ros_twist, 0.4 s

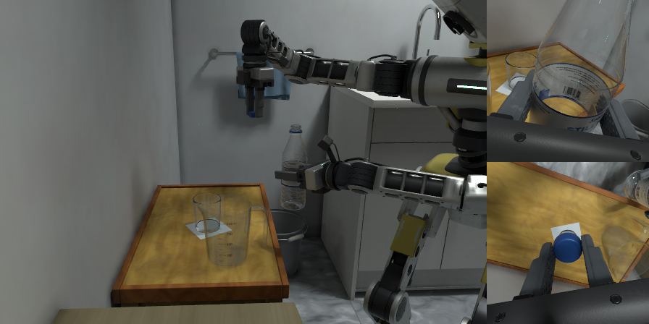R 319 -481 329, 0 0 -100, 23 97 0, 30. L 351 -337 197, -4 -98 -17, -100 4 0, 61. Camera 1140 230 539, -70 -64 -31, -68 74 0

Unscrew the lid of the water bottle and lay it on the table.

right_twist: {linear: {x: -0.026, y: -0.103, z: -0.110}, angular: {x: 0.00, y: -0.01, z: -0.58}}
right_gripper: {position: 0.020}
left_twist: {linear: {x: 0.000, y: 0.000, z: 0.000}, angular: {x: 0.00, y: 0.00, z: 0.00}}
left_gripper: {position: 0.055}
